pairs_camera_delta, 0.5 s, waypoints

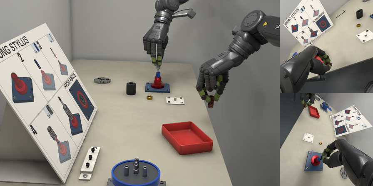R 68 -115 1320, -3 95 29, -40 26 -88, 4, tips 15 35 124, 23 54 125, 7 55 126, -10 42 58, -22 41 52. L 199 10 1014, -3 95 32, 99 -1 11, 8, tips 15 -34 124, 24 -56 125, 6 -58 125, -10 -43 56, -22 -42 51. Base. Camera 427, 3 -94 -33

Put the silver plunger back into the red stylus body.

R: position x=+0 y=+1 z=+1 grip=-4 thumb thumb_x=-1 thumb_y=+6 thumb_z=-2 index index_x=-1 index_y=-3 index_z=-1 middle middle_x=-1 middle_y=-4 middle_z=-2 ring ring_x=+0 ring_y=+0 ring_z=+0 little little_x=+0 little_y=+0 little_z=+0 | L: position x=+0 y=+0 z=+0 grip=-8 thumb thumb_x=+1 thumb_y=-8 thumb_z=-2 index index_x=+0 index_y=+2 index_z=-1 middle middle_x=+0 middle_y=+4 middle_z=-2 ring ring_x=+0 ring_y=+0 ring_z=+0 little little_x=+0 little_y=+0 little_z=+0 | base forward=+0 left=+0 turn_left=+0.0
